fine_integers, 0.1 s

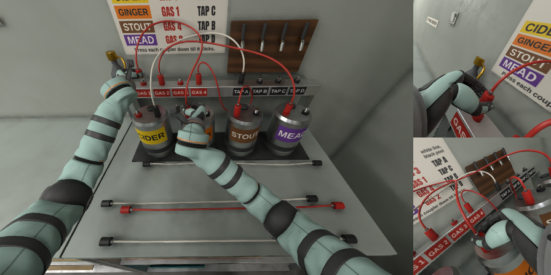R 665 53 235, 77 61 -21, 62 -79 -1, 15, tips 17 28 104, 18 49 105, 4 62 105. L 804 248 299, 89 -39 -23, -41 -91 -6, 17, tips 13 -23 104, 18 -53 105, 3 -52 106. Base. Head 0 32. Camera 213 -18 535, 71 1 -71, 0 -100 -1
66486,5265,23496,-20445,-6986,-16539,1480,1662,2845,10423,1752,4928,10511,393,6241,10511,80427,24822,29857,22432,-5367,18050,1732,1290,-2271,10428,1821,-5309,10526,269,-5217,10583,0,0,0,-8,5573

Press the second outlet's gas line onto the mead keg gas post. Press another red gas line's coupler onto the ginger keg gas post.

66553,5289,23561,-20488,-7013,-16520,1524,1619,2753,10478,1739,4901,10502,395,6234,10515,80500,24802,29821,22434,-5366,18050,264,1330,-3666,10030,1783,-4595,10314,345,-4622,10383,-10,1,4,-23,5575
